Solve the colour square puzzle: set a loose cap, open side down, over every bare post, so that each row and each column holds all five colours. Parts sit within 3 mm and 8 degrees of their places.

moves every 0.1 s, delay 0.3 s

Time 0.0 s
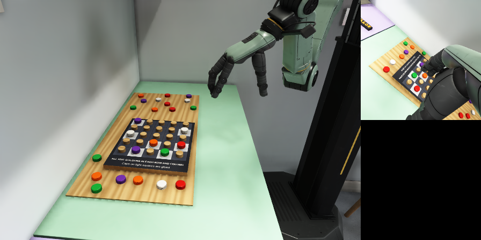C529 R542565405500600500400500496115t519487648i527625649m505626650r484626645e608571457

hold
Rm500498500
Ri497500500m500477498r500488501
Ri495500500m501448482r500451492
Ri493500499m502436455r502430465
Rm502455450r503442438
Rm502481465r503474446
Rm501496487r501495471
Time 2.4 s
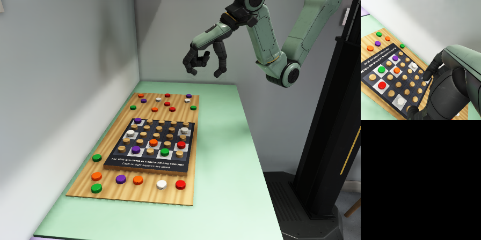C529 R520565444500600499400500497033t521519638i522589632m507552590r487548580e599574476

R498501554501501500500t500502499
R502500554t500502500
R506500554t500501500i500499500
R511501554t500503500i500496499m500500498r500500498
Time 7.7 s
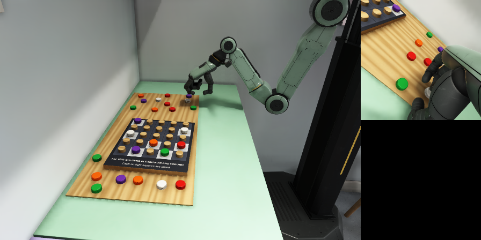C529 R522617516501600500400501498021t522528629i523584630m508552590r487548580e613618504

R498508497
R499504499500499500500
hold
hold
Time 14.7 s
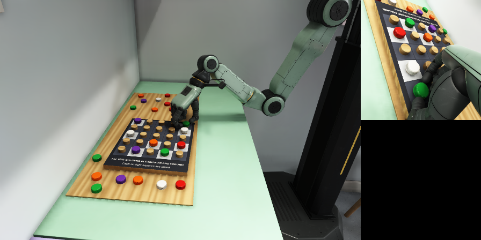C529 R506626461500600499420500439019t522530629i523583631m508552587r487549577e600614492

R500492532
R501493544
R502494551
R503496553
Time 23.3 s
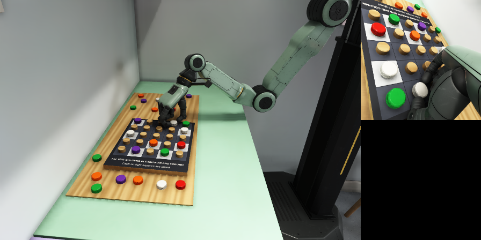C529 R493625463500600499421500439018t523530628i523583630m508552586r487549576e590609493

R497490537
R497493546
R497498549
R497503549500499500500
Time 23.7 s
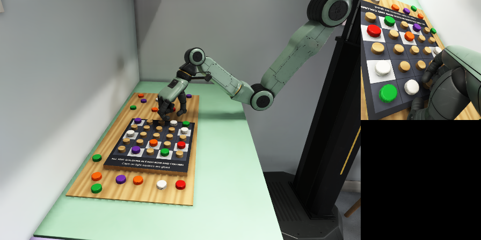C529 R493620469500600499421499439021t523528628i523584630m508552589r487548579e588608495

R497508545
R498512538
R499513529
R499512521
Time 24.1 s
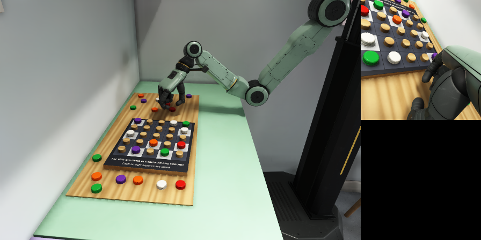C529 R492619490500600499421499438021t523528628i523585630m508552589r487548579e586607504

R499509513
R500505508
R500502503
R500501501
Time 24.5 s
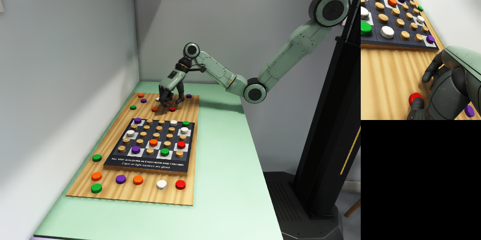C529 R491625504500600499422499438021t523528628i523585630m508552589r487548579e587607509

hold
hold
R499505499
R499510499
R499512500
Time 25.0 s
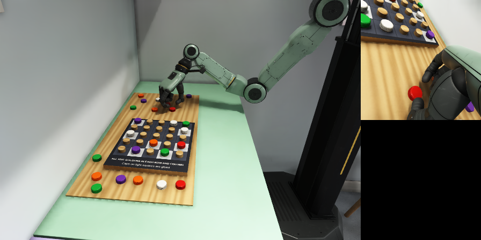C529 R491626506500600499421499438021t523528628i523585630m508552589r487548579e587607510

R499512500t500501500i500499500
R500509500t499505500i500495500
R501506499
Rt500504500i501495500
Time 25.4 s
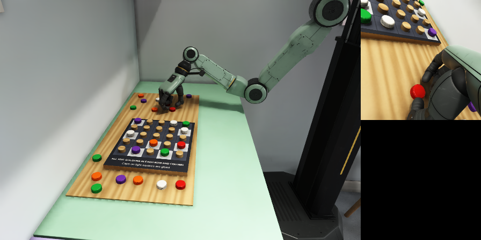C529 R491630506500600499421499438021t523528628i523585630m508552589r487548579e588607510

Ri500496501
Ri500496501
Rt500498500i500499500
R501500501t500500499i500498499m500500497r500501497
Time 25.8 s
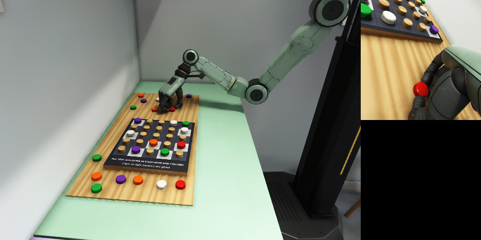C529 R491632505500600499421499438015t522532628i523580630m508552589r487548579e589608509

R501496501m500500496r500500496
R500490500t500502500i500497500
R500487500t500502500m500500496r500500497
R501489500m500500496r500500497
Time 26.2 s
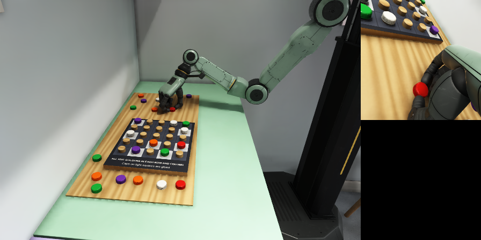C529 R491632505500600499421499438014t522532628i523579630m508552589r487548579e589608509

R500491500t500503499i500497499m500500496r500501497
hold
Rr500501498
Rm500501499
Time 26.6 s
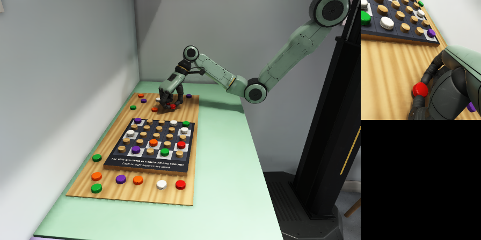C529 R491627506500600499421499438013t522533628i523578631m508552583r487549574e588607510

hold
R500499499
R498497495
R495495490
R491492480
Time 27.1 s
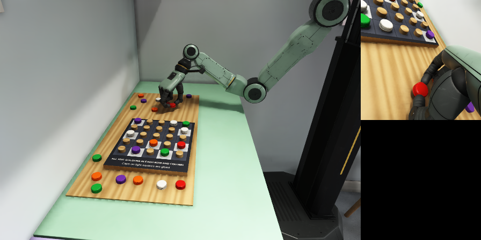C529 R491626506500600499421499438012t522534628i523578631m508553580r487550571e587607510

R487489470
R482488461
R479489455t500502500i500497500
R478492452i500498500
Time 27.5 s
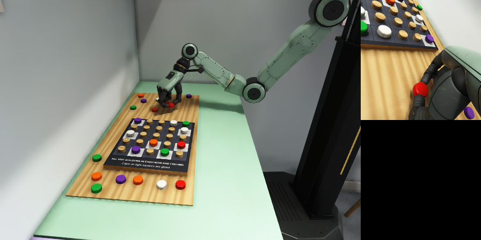C529 R489624501500600499421499438013t522534628i523578631m508553580r487550571e585606508

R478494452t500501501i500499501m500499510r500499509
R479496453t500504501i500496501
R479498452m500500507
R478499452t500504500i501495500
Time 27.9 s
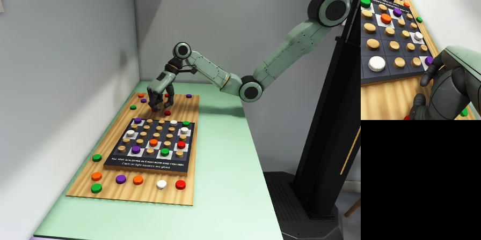C529 R480620481501600499421500438008t522536628i524574630m508553580r487550571e577601500

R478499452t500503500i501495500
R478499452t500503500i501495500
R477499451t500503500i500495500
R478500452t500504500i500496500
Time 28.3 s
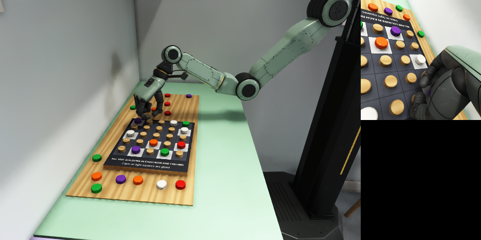C529 R470618460501600499421500438002t522540629i524570631m508552589r487549580e569594490

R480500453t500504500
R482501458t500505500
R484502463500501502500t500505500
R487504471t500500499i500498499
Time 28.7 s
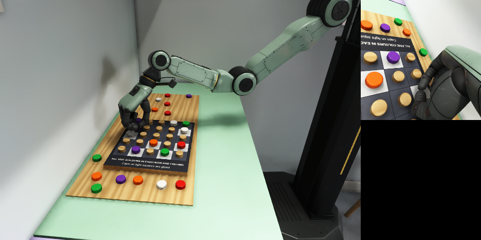C529 R460618438501600499422501438000t522544629i525564631m508553589r487549580e561584479

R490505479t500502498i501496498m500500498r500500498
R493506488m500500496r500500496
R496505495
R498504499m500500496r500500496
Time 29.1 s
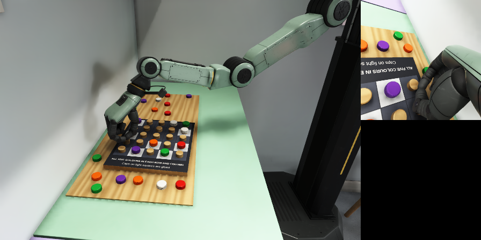C529 R453619421501600500421500438000t522547629i525564631m508553589r487549580e555572470

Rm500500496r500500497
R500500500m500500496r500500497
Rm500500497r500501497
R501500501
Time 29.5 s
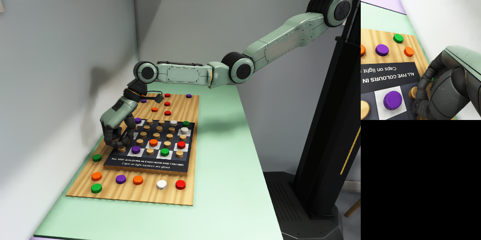C529 R451621418500600500421500439000t522547628i525562631m508553585r487549576e553568468

R502498505t500498500i499504499m500500501r500500501
R504496512t500489501i498514500m500500506r500499505
R509495522t500483501i497520500r500499507
R515494532t500484500i498517500m500501504r500499506
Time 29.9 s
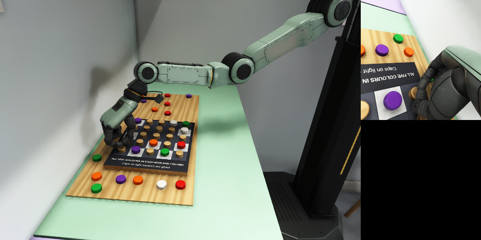C529 R451621418499600499421499439000t522547628i525562631m508553581r487550572e554568468

R519495541m500500503
R521497547m500500503r500500501
R521499551
R522500552
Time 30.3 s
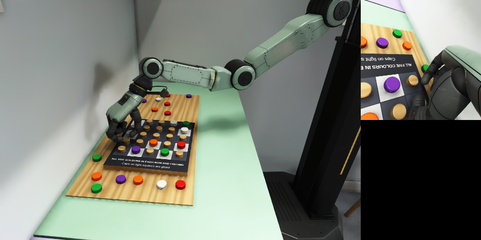C529 R455619427499600499421499439016t522532629i523581630m508553587r487548579e558578473

R522501551
R522502551
R522501551
R522500550
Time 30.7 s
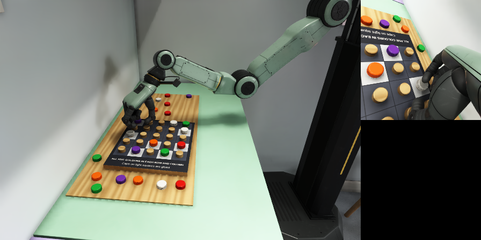C529 R464618449498600499421498439021t522528629i523584630m508553589r487548580e567591485

R522500549500499498500
R522502548
R519506544
R516509538
